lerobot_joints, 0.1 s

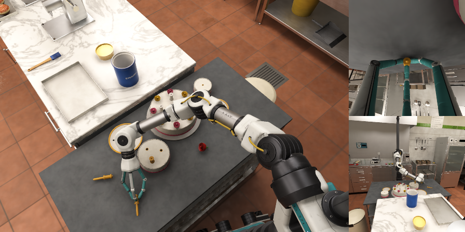R joints 32 63 -51 66 -57 70 17, 517 -332 19, 10 70 -70, -81 47 36, 14, tips 0 -14 199, 12 7 199, -10 6 198. Torso joints 440. Base. Camera 398 22 1258, -12 -50 -86, -96 28 -3
{"j1.pos": 31.9, "j2.pos": 62.5, "j3.pos": -50.8, "j4.pos": 66.0, "j5.pos": -57.5, "j6.pos": 69.7, "j7.pos": 16.8, "grip.pos": 8, "thumb_x.pos": 0.0, "thumb_y.pos": -14.2, "thumb_z.pos": 199.0, "index_x.pos": 11.8, "index_y.pos": 7.3, "index_z.pos": 198.9, "middle_x.pos": -10.2, "middle_y.pos": 5.7, "middle_z.pos": 197.9, "t1.pos": 440.1, "forward.pos": 0.0, "left.pos": 0.0, "turn_left.pos": 0.0}

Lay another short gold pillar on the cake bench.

{"j1.pos": 32.1, "j2.pos": 62.8, "j3.pos": -51.0, "j4.pos": 66.5, "j5.pos": -58.0, "j6.pos": 69.6, "j7.pos": 17.4, "grip.pos": 0, "thumb_x.pos": 0.0, "thumb_y.pos": -12.7, "thumb_z.pos": 198.6, "index_x.pos": 9.3, "index_y.pos": 4.8, "index_z.pos": 198.0, "middle_x.pos": -8.2, "middle_y.pos": 4.2, "middle_z.pos": 197.9, "t1.pos": 439.9, "forward.pos": 0.1, "left.pos": -0.1, "turn_left.pos": 0.0}
